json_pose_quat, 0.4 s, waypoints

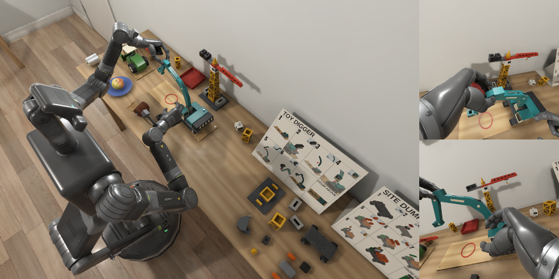R 459 98 180, 43 75 -50, 90 -37 22, 40, tips 15 19 124, 24 75 125, 6 74 125, -10 40 66, -22 39 60. L 557 251 309, 5 -61 -79, -100 -6 -2, 12, tips 14 -34 124, 23 -61 126, 6 -60 124, -10 -43 56, -22 -42 51. Base. Camera 115 -568 1138, 33 37 -87, 75 -67 0
{"right": {"position": [0.459, 0.098, 0.180], "rotation": [0.192, -0.687, -0.528, -0.461], "gripper": 0.040, "thumb": [0.015, 0.019, 0.124], "index": [0.024, 0.075, 0.125], "middle": [0.006, 0.074, 0.125], "ring": [-0.010, 0.040, 0.066], "little": [-0.022, 0.039, 0.060]}, "left": {"position": [0.557, 0.251, 0.309], "rotation": [0.215, 0.687, -0.651, 0.240], "gripper": 0.012, "thumb": [0.014, -0.034, 0.124], "index": [0.023, -0.061, 0.126], "middle": [0.006, -0.060, 0.124], "ring": [-0.010, -0.043, 0.056], "little": [-0.022, -0.042, 0.051]}, "base": [0.000, 0.000, 0.000]}

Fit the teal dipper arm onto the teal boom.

{"right": {"little": [-0.021, 0.039, 0.060]}, "left": {"position": [0.557, 0.250, 0.315], "rotation": [0.216, 0.686, -0.652, 0.240], "gripper": 0.000, "thumb": [0.017, -0.052, 0.117], "index": [0.022, -0.050, 0.122], "middle": [0.005, -0.053, 0.121], "ring": [-0.011, -0.042, 0.056], "little": [-0.021, -0.042, 0.051]}}
